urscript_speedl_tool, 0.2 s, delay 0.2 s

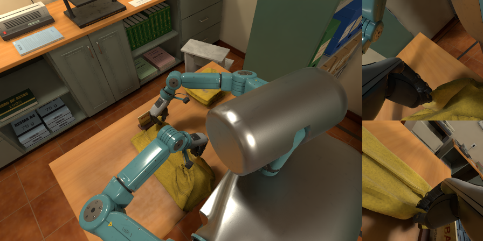R -139 823 623, 0 100 0, -84 1 -54, 0, tips 15 38 125, 22 52 126, 3 53 125. L 28 766 421, 0 100 0, -76 0 -65, 0, tips 14 -38 125, 22 -48 125, 6 -48 125. Base. Camera 880, -4 80 60, 100 5 0

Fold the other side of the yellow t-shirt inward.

speedl(in_tool([0.002, 0.017, -0.012, 0.00, 0.00, 0.00]), a=5) # right
rq_move(255) # right
set_thumb([0.000, 0.000, 0.000]) # right
set_index([0.000, 0.000, 0.000]) # right
set_middle([0.000, 0.000, 0.000]) # right
speedl(in_tool([0.000, 0.000, 0.000, 0.00, 0.00, 0.00]), a=5) # left
rq_move(255) # left
set_thumb([0.000, 0.000, 0.000]) # left
set_index([0.000, 0.000, 0.000]) # left
set_middle([0.000, 0.000, 0.000]) # left
set_base([0.000, 0.000, 0.00])
